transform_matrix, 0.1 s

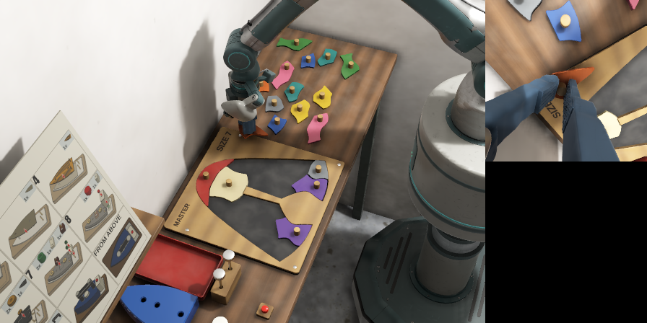R 566 166 54, -4 3 -100, -68 73 5, 13. Camera 76 1197 1336, 28 -56 -78, -92 -39 -5
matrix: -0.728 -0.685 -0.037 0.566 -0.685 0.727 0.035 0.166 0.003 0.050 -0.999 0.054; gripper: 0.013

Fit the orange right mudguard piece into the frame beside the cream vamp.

matrix: -0.612 -0.790 -0.043 0.559 -0.791 0.611 0.027 0.185 0.004 0.050 -0.999 0.054; gripper: 0.009
